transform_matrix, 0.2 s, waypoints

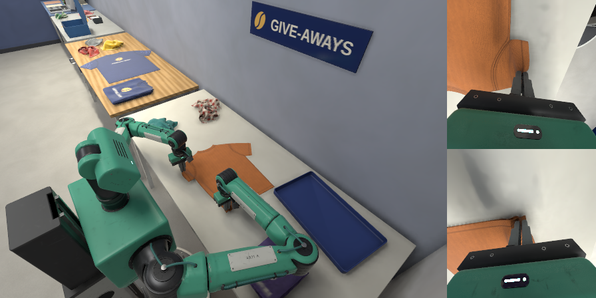R 443 -57 20, 0 0 -100, -99 11 0, 4. L 394 256 45, 0 0 -100, -99 11 0, 3. Base. Camera 71 -511 950, 45 57 -69, 79 -62 0
right matrix: -0.111 -0.994 -0.001 0.443 -0.994 0.111 0.000 -0.057 0.000 0.001 -1.000 0.020; gripper: 0.004
left matrix: -0.112 -0.994 -0.004 0.394 -0.994 0.112 -0.005 0.256 0.005 0.004 -1.000 0.045; gripper: 0.003
base: 0.000 0.000 0.000

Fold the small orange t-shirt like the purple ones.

right matrix: -0.120 -0.993 -0.011 0.446 -0.993 0.120 0.000 -0.057 0.001 0.011 -1.000 0.026
left matrix: -0.105 -0.994 -0.004 0.406 -0.994 0.105 0.001 0.256 -0.001 0.004 -1.000 0.068
